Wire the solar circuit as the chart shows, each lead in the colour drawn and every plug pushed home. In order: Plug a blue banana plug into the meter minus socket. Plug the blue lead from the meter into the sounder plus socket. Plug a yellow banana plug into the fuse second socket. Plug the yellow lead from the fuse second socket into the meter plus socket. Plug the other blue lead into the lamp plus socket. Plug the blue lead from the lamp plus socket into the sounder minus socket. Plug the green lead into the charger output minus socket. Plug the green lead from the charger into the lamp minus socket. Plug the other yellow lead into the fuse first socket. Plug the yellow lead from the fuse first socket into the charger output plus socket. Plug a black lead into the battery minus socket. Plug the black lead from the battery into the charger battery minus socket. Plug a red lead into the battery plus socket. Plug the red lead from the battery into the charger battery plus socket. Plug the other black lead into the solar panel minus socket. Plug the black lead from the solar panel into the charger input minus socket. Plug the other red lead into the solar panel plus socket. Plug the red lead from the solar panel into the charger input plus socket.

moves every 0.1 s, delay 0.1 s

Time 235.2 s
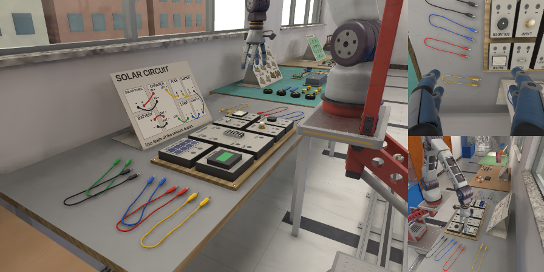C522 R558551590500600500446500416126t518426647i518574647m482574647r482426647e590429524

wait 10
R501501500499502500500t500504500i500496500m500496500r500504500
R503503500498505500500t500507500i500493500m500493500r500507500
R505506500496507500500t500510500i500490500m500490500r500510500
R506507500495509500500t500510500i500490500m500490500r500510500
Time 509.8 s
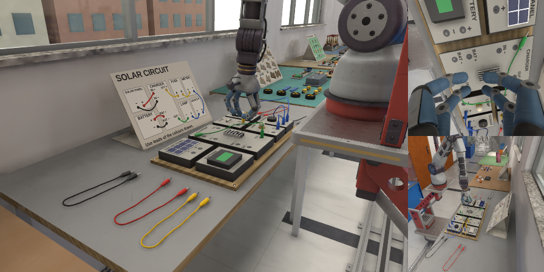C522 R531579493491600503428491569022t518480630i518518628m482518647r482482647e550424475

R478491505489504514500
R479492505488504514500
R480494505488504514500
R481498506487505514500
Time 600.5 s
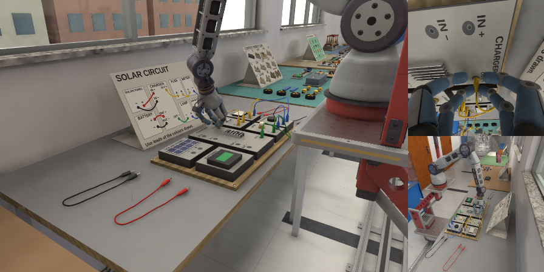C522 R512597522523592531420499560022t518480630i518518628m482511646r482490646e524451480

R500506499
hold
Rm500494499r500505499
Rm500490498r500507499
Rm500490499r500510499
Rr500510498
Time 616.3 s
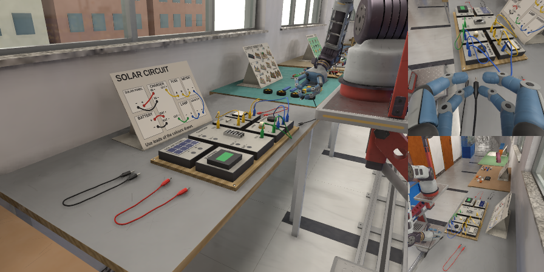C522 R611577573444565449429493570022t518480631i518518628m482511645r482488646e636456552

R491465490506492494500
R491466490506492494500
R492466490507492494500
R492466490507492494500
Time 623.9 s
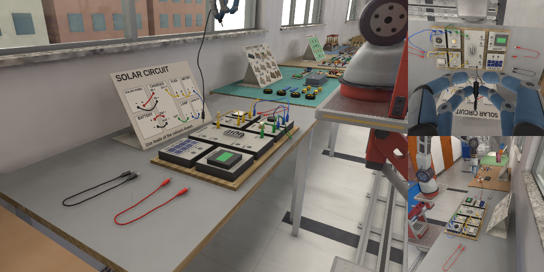C522 R518499503501600499451500413022t518480630i518518628m482511645r482488646e597400468

hold
hold
hold
hold
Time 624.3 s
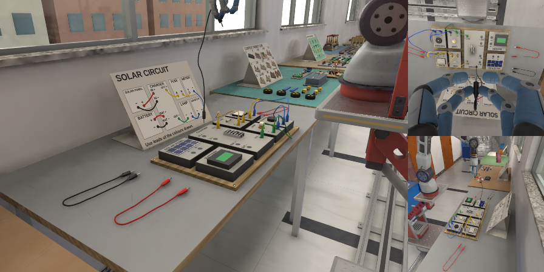C522 R518499503501600499451500413022t518480630i518518628m482511645r482488646e597400468

hold
hold
hold
hold
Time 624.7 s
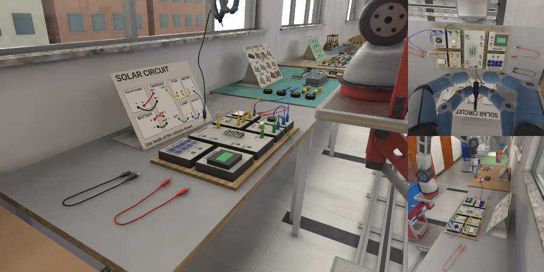C522 R518499503501600499451500413022t518480630i518518628m482511645r482488646e597400468

hold
hold
hold
hold
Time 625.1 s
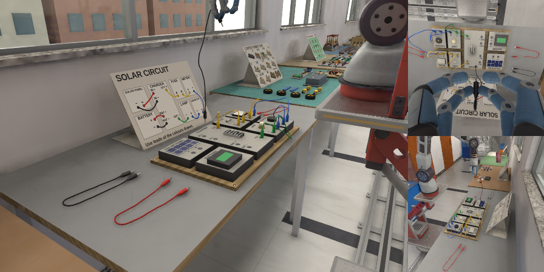C522 R518499503501600499451500413022t518480630i518518628m482511645r482488646e597400468

hold
hold
hold
hold
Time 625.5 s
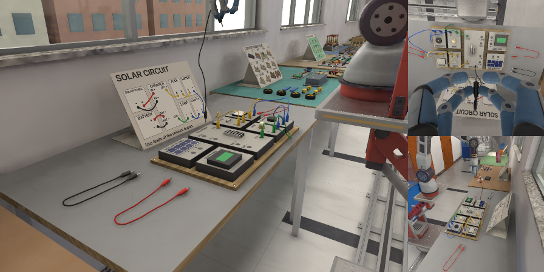C522 R518499503501600499451500413022t518480630i518518628m482511645r482488646e597400468

hold
hold
hold
hold
hold
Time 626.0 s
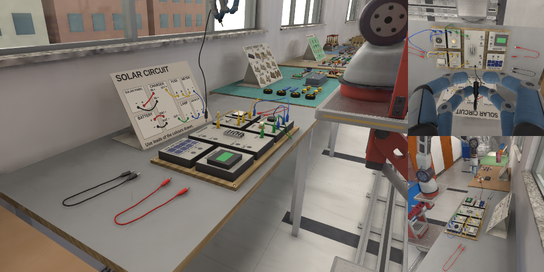C522 R518499503501600499451500413022t518480630i518518628m482511645r482488646e597400468

hold
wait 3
R500502501500500499500
R501505502
R502508503499501498500
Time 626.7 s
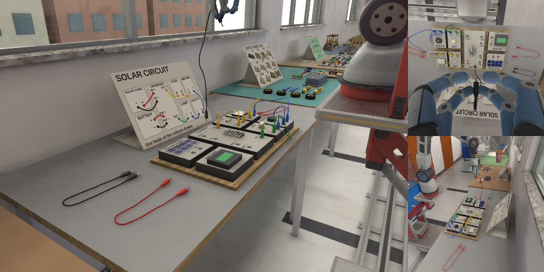C522 R518500503502600499451501413022t518480630i518518628m482511645r482488646e596400469

R503510503499501498500
R503514504499501497500
R504517505500500497500
R504520504501498497500
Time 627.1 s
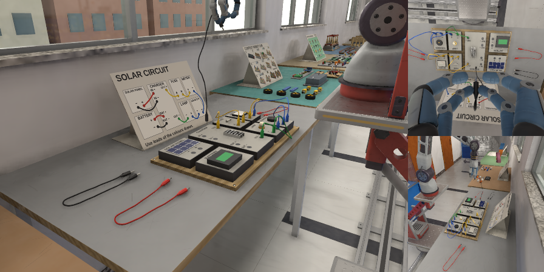C522 R519505505506600498450501413022t518480630i518518628m482511645r482488646e592402471

R505522502502495498500
R505526498504491498500
R505528496506488499500
R504529493507485500500
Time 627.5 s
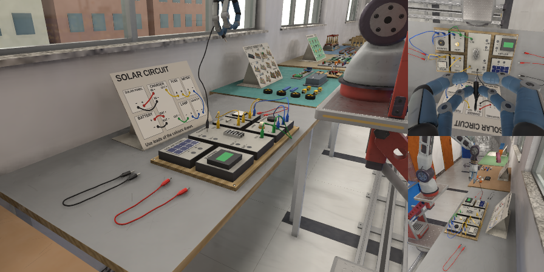C522 R521514505509600503458506409022t518480630i518518628m482511645r482488646e589403471

R504528492506483501500
R503528490506482501500
R503527489505482501500
R503526488505482501500
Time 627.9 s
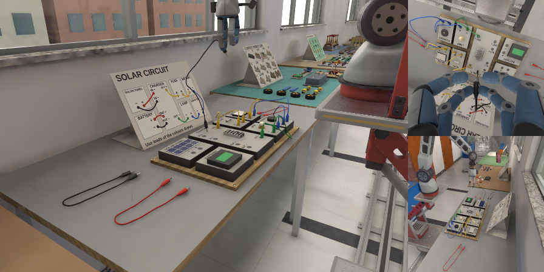C522 R522526502506599513481514403022t518480630i518518628m482511645r482488646e586403470

R504524488504482501500
R505525488503482501500
R507527488502482501500
R508527487501483501500
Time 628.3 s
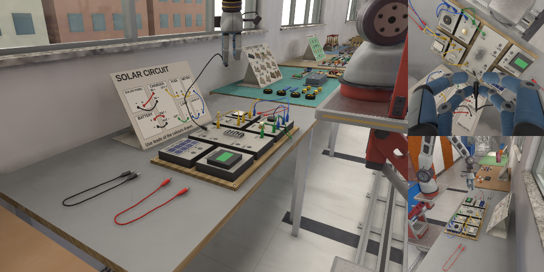C522 R524536498501598519505519402022t518480630i518518628m482511645r482488646e583404468

R509525486501483501500
R509524485500483501500
R509525484499483501500
R509526485498484500500
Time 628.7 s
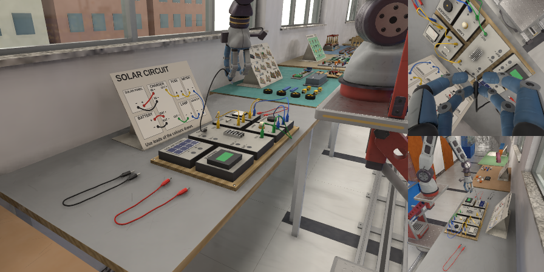C522 R527547492495598519529520406022t518480630i518518628m482511645r482488646e579406468

R507526486498484500500
R506526486497485501500
R506526486496485501500
R507525486495485501500
